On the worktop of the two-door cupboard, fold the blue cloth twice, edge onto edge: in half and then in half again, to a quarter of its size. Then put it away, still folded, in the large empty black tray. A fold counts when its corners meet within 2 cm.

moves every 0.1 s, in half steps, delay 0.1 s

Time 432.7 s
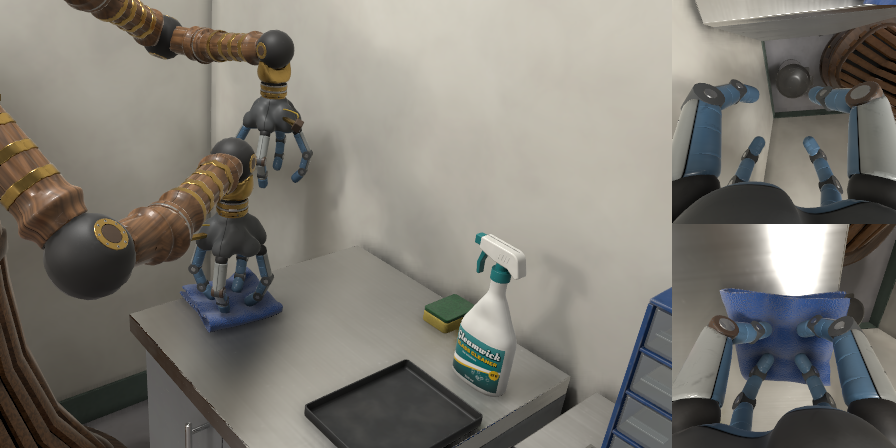C525 R461678536500600500519500598054t500464679i537500678m500537678r464500679e428607437 L472644619500600500480500402100t500560679i560500679m500441679r441500679e395585689

Rt500505500i496500501m500496501r505500500
Rt500505500i496500501r505500500
Rt500505500i495500500m500496500r505500500
Rt500505500i495500500m500495500r505500500
Rt500505500i495500500m500495500r505500500
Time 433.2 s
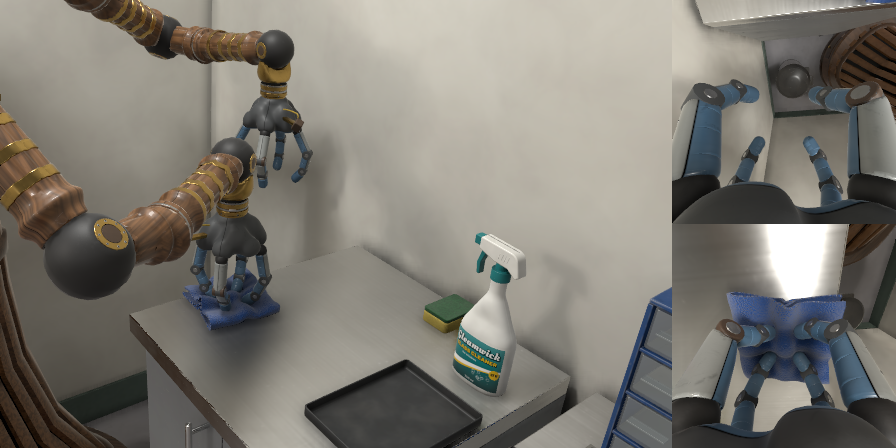C525 R461678536500600500519500598043t500471679i532500679m500533679r469500679e428607437 L472644619500600500480500402100t500560679i560500679m500441679r441500679e396585689

Rt500499500i498500500m500495500r505500500
Rt500499500i501500500m500495500r500499500
Ri501500500m500495500
Rt500501500i498500499m500498499r503500499
Rt500511495i483500493m500484492r518500492
R496514498t500522488i468500482m500470481r533500481
Rt500527483i461500475m500462474r540500473
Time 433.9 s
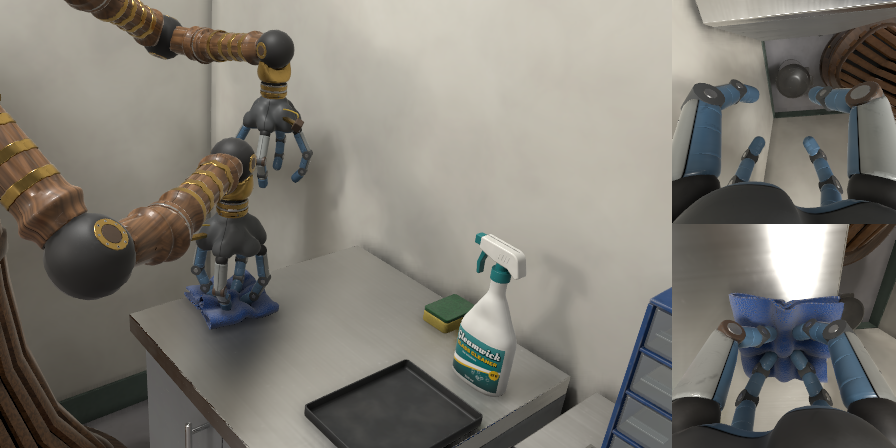C525 R461679536501600500519500598033t500474678i528500677m500526678r473500678e428607437 L472644619500600500480500402100t500560679i560500679m500441679r441500679e396585689

Ri467501478m500467477r535500476
Rt500520487
Ri470501480m500470479
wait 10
R496506498
R496492498
R498478497500502500500
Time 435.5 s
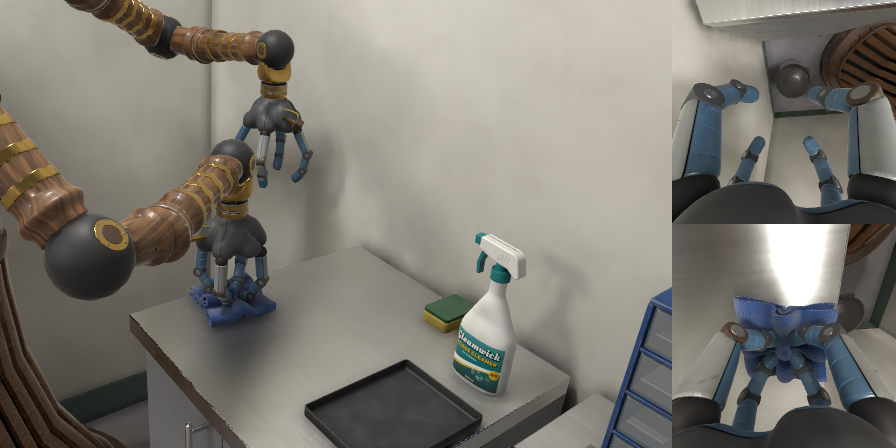C525 R461679536501600500519500598019t500480675i520499674m500519674r480500675e428607437 L472644619500600500480500402100t500560679i560500679m500441679r441500679e395585689

R499466496500504500500
R501458494500506500500
R506452488500510500500
R514450482500516500500e511484491
R525446470500526500500e509484488
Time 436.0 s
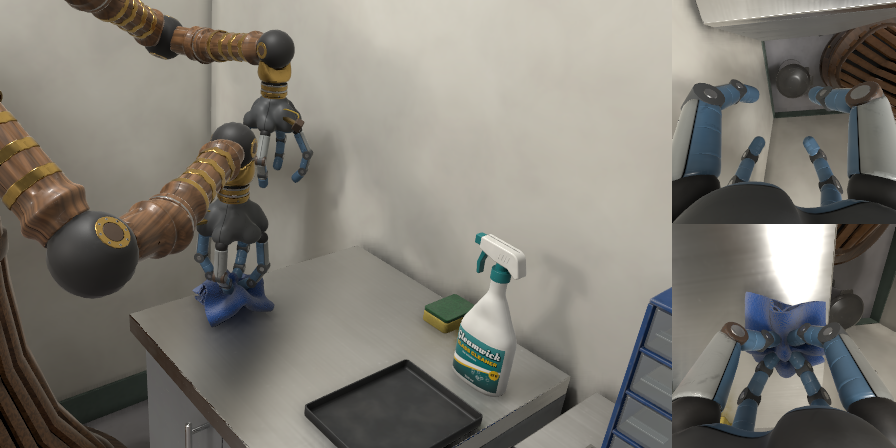C525 R462670535501600500524500597019t500480674i520498674m501519674r481500675e429605436 L472644619500600500480500402100t500560679i560500679m500441679r441500679e395585689

R531448465500532500500e503488488
R520468477501522502500
R505490491r531499478
hold
R497498500499500498500
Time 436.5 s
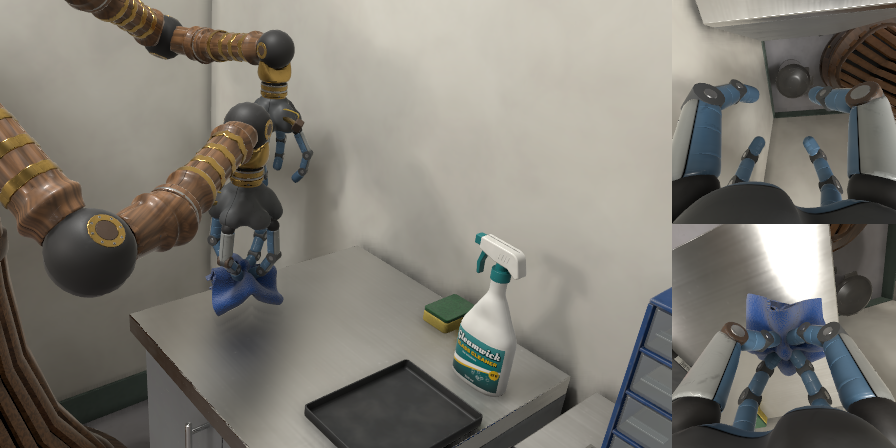C525 R468660529500600500542500591019t500480674i520497674m503518674r482501674e430603433 L472644619500600500480500402100t500560679i560500679m500441679r441500679e395585689

hold
hold
hold
R504500492500504500500
R530500467500516500500
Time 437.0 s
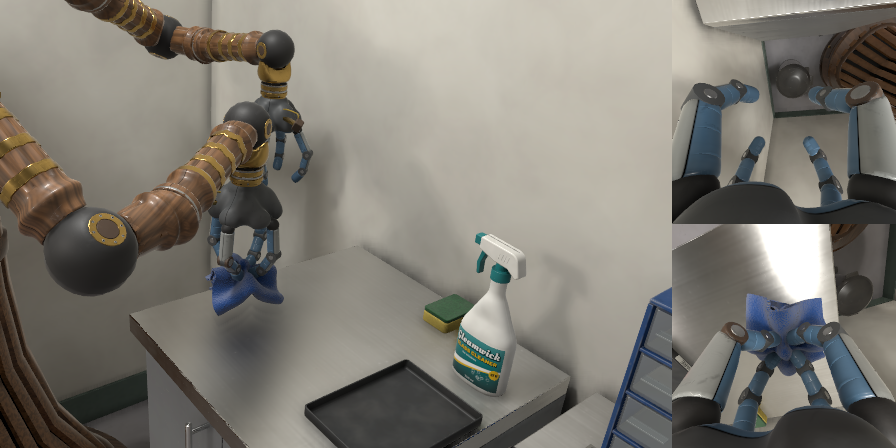C525 R468660529500600500542500591019t500480674i520497674m503518674r482501674e430603433 L472644619500600500480500402100t500560679i560500679m500441679r441500679e395585689

R556498439500528500500
R567496427500534500500
R566498428500536500500
R563498431500534497500t500520487e496490478
R560498433500532497500
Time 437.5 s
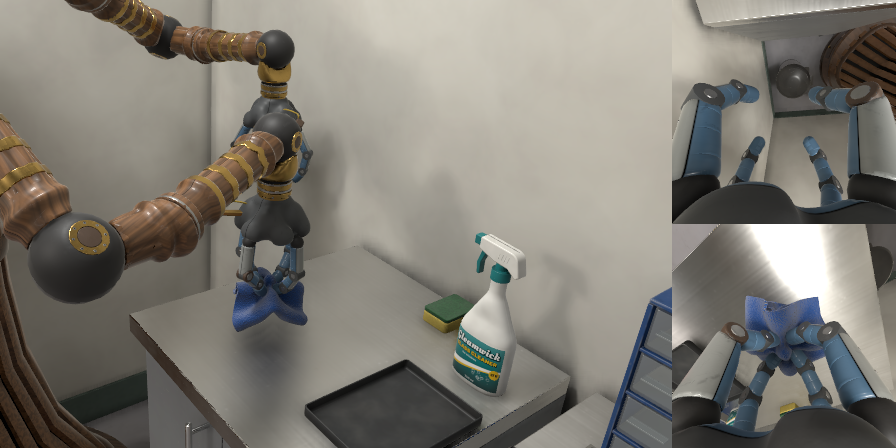C525 R483660514499600500563501578018t500481674i520496674m505518674r483502674e427602427 L472644619500600500480500402100t500560679i560500679m500441679r441500679e395585689

R559498436499532498500
R558498437499532498500r529497479
R558498437499530498500i469505479
R556498439499530498500
R553498441500530497500e509484493
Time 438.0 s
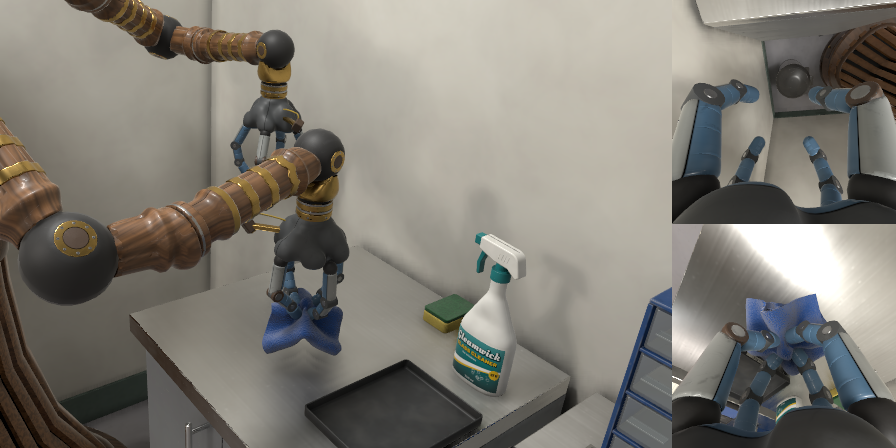C525 R500660497499600500583501556017t500481674i521495674m507518674r485504673e427600423 L472644619500600500480500402100t500560679i560500679m500441679r441500679e395585689

R550498443500528497500m492471480
R548496445499528498500
R548496448499528498500i468506479
R548496448499526496500
R546498449499526498500
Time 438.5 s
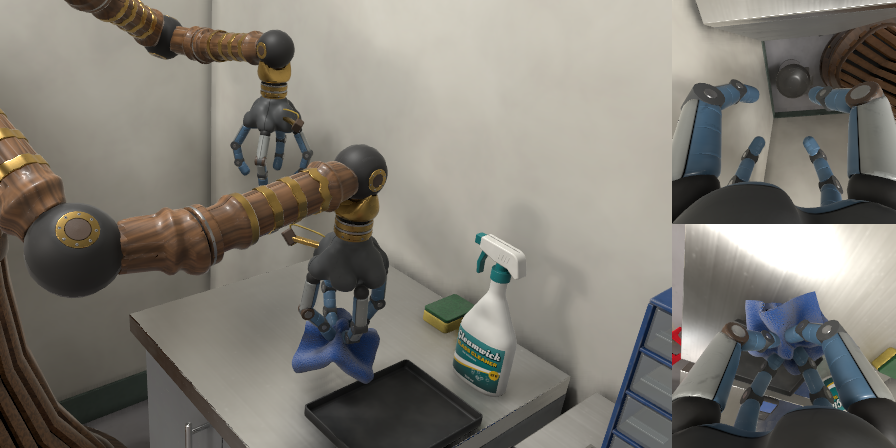C525 R515659481499600500595501531016t500481674i521493675m509517673r486505673e429596422 L472644619500600500480500402100t500560679i560500679m500441679r441500679e395585689

R543498451499526498500t500520488
R543498454500524497500
R542498452500524497500i467507478e521478507
R542500452499524498500t500520487m489471480r527495481
R541520455498524497500
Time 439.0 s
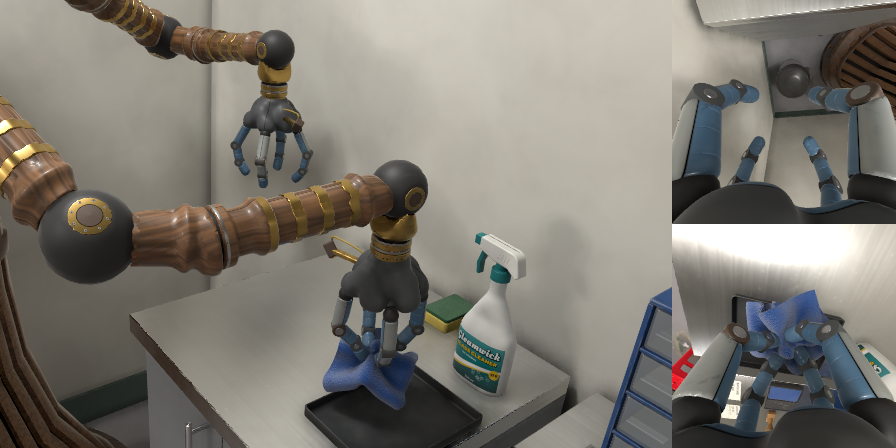C525 R528659468499600500600501508015t500482675i522493675m511516673r487506672e433592424 L472644619500600500480500402100t500560679i560500679m500441679r441500679e395585689

R538542458498522497500
R525552470499516498500t500520487i466508477r526494480
R511554484500510497500r526494480
R502546493
R498536497t500520487
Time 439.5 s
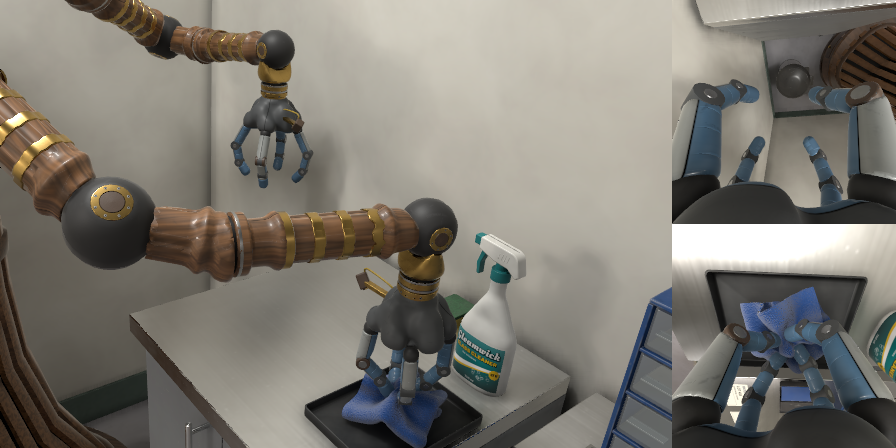C525 R537671459499600500600501492014t500482675i522492675m512516673r488506672e437591430 L473644619500600500480500402100t500560679i560500679m500441679r441500679e395585689

R496526498i465508477
R496516498499500498500i466508478m489472480r526494481
R497508500t500513492i474508485m489480487r517494488
Rt500499500i492508497m489499499r498494500
Rt500489504i506508503m489512505r484494506
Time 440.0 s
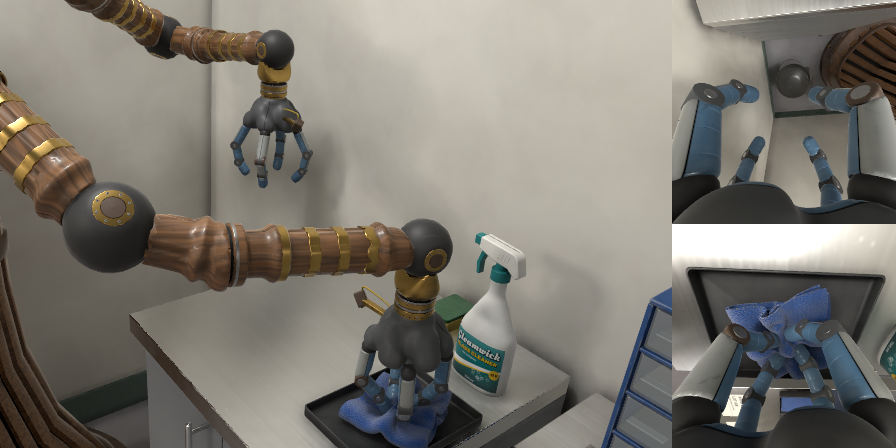C525 R537677459500600500600500492014t500482675i522492676m512516673r488506672e437593431 L472644619500600500480500402100t500560679i560500679m500441679r441500679e395585689

Rt500488504i507508503m488514505r482493506
Rt500489503i508508502m489513504r484494505
Rt500492502i506505502m492509503r488496503
Ri505504501m495506502
Rt500492502i508502502m497508502r490498502
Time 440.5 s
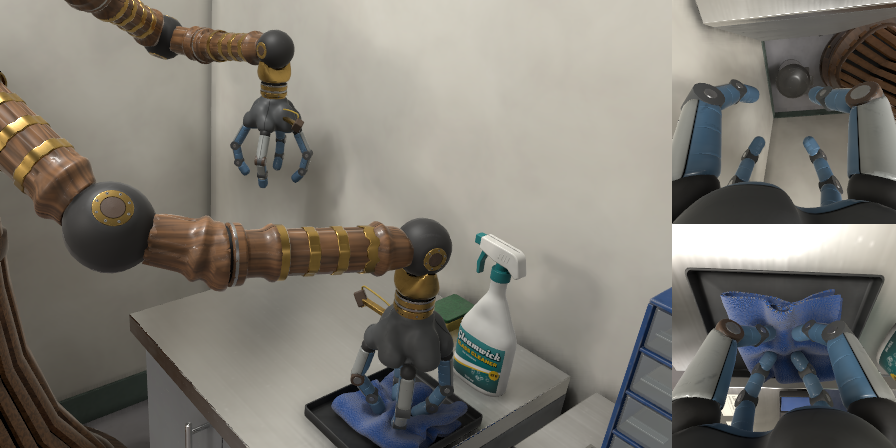C525 R537677459501600500600499492042t500470679i529501678m498531679r469499679e437593431 L472644619500600500480500402100t500560679i560500679m500441679r441500679e395585689

Rt500487501i514502501m499513501r485499501
Rt500480500i521501501m501520500r480500501
Rt500480499i522500500m502521499r480501500
Rt500485499i519500500m502518500r484501500
Rt500491500i513499500m502512500r489501500
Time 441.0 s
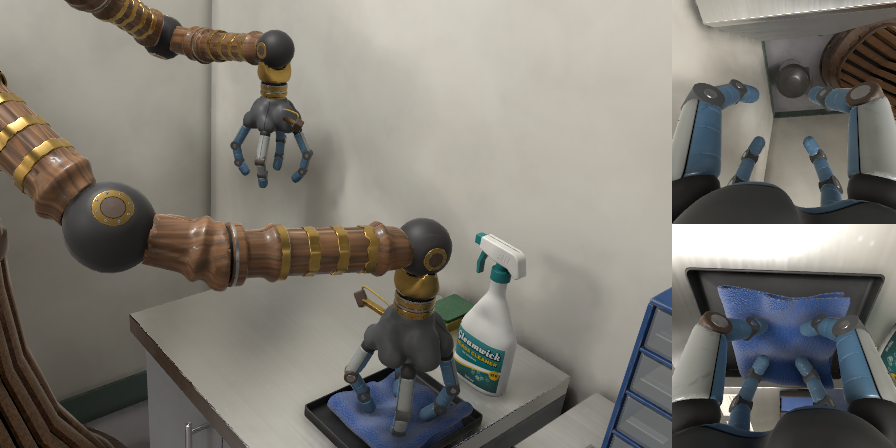C525 R537677459501600500600499491075t500452678i545502678m497546678r452498679e437593431 L472644619500600500480500402100t500560679i560500679m500441679r441500679e395585689

R496502498t500507498i489498497m502489497r512501496
Rt500523494i468498490m502468490r533501489
Rt500533488i454499480m501454480r546501480
Rt500525490i465500483m501465484r534501484
Rt500514496i481500493m500481493r518501494
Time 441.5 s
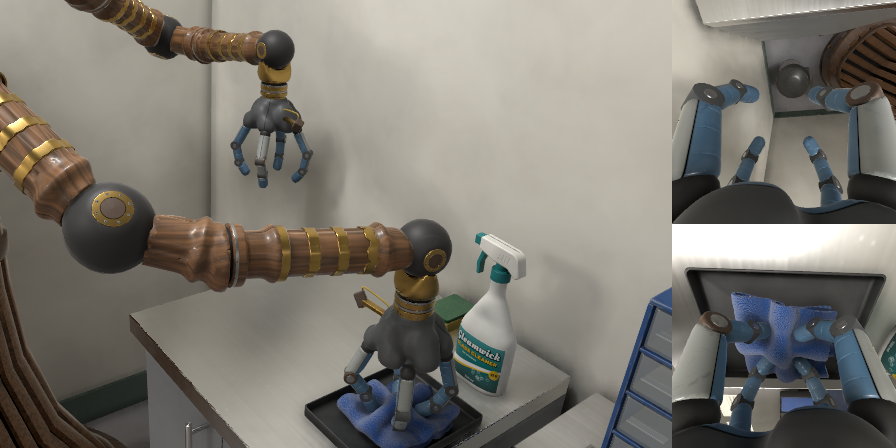C525 R537677459500600500600500491040t500467672i526500670m500527670r474499669e437593431 L472644619500600500480500402100t500560679i560500679m500441679r441500679e395585689

Rt500505501i491501499m501492499r508501500
Rt500500503i498501503m501498502r502501503
Rt500498503i501501503m501501503r498501503
Rt500498502i502501503m500502503r497501503
Rt500498502i502500502m500502502r496501503
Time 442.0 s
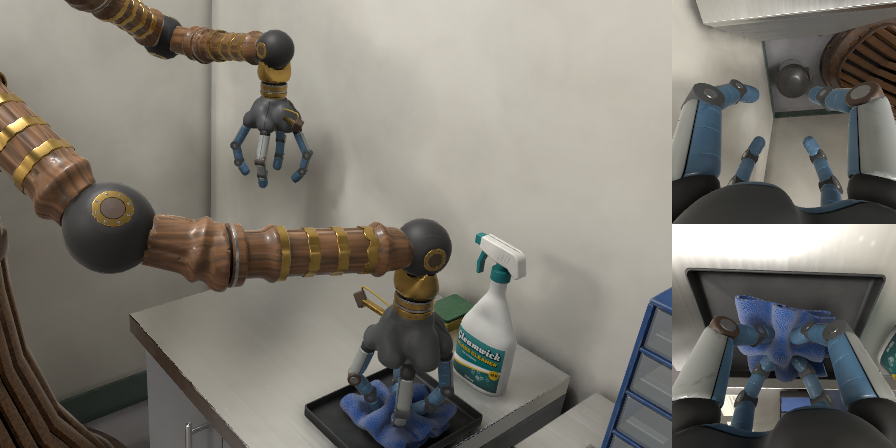C525 R537677459500600500600500491040t500468676i526500675m500527675r474499674e436593431 L472644619500600500480500402100t500560679i560500679m500441679r441500679e395585689

Ri502500502m500502501r497501502
Rt500499501i503500502m500502501r497500502
Rt500499501m500503502r497500502
Ri503500502r497500502
Rt500499501
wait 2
R497500500t500498501i503500501m500502501r497500501
R497498500t500494501i508500501m500508501r492500501
R496496498t500489500i514500501m500513501r486500501
R498494497t500489500i515500501m500514501r486500501e508488501
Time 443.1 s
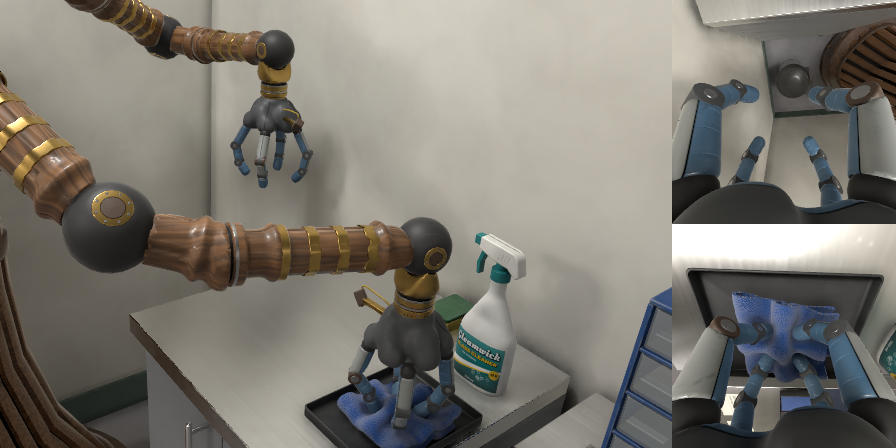C525 R537676459500600500600500491050t500464679i532500678m500533678r467500678e437593431 L472644619500600500480500402100t500560679i560500679m500441679r441500679e395585689

R499492498t500491500i513500501m500512501r488500501
R499492498t500494500i510500500m501508500r491500500
R496494498t500498500i504500500m500503500r497500500
R496492498t500501500i499500500m500499500r501500500
R497488500t500505499i492500498m500492498r507500498
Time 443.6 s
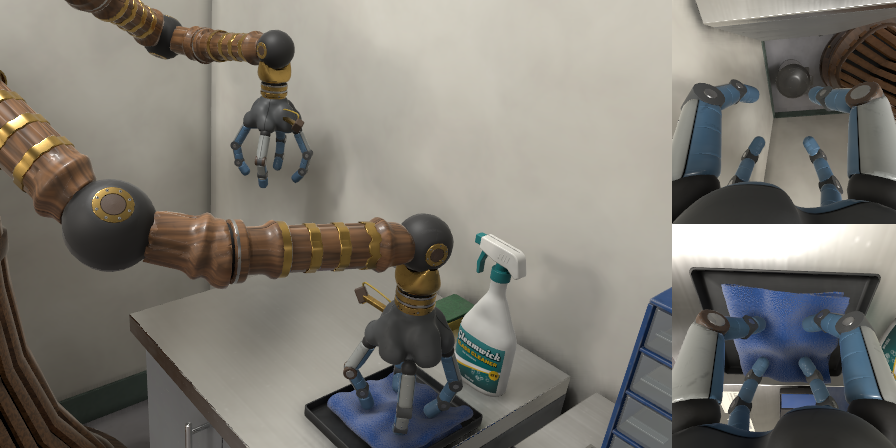C525 R537675459500600500600500491078t500451679i549500679m500549679r451500679e437592430 L472644619500600500480500402100t500560679i560500679m500441679r441500679e395585689

R497484500t500512496i482500494m500482494r518500494
R496476498t500517494i474500490m500474490r525500490
R496466498t500496502i506500502m500506502r494500502
R492456499t500490504
R484452499
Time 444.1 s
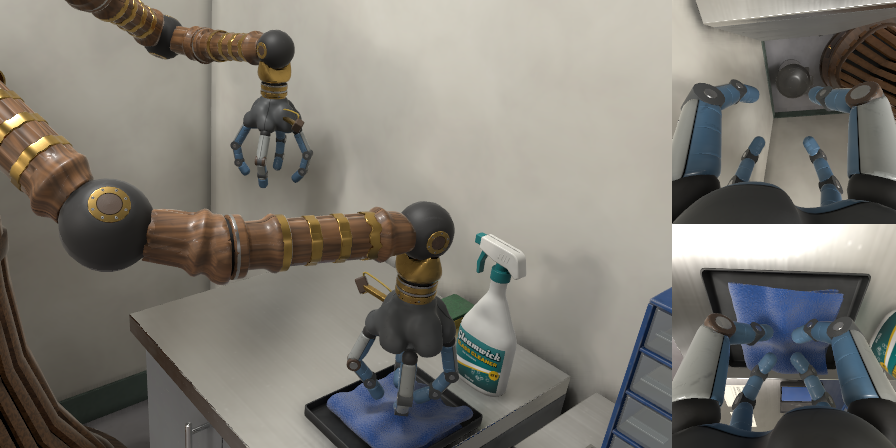C525 R537669459501600500600499491045t500465675i530500673m500529673r470500673e437591428 L472644619500600500480500402100t500560679i560500679m500441679r441500679e395585689

R484450499
R486454498r498500501
R490472500
hold
hold
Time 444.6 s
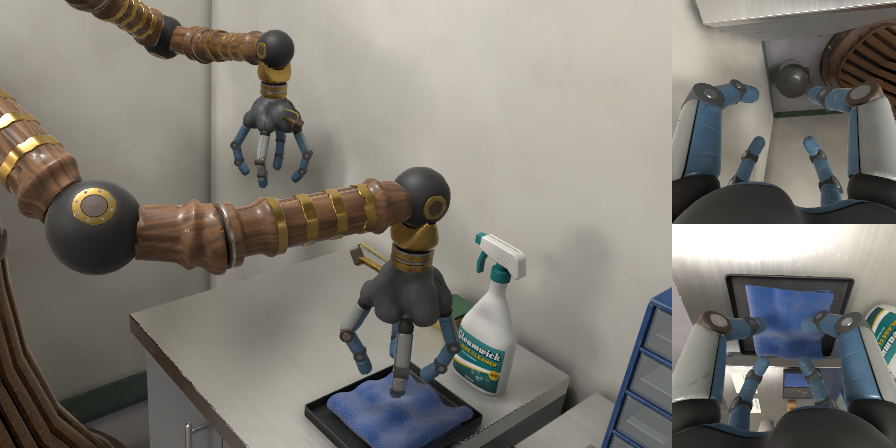C525 R534658459501600500600499491073t500453679i547500679m500546679r453500679e435590424 L472644619500600500480500402100t500560679i560500679m500441679r441500679e395585689

R498498497
hold
hold
hold
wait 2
R469480516e493502488
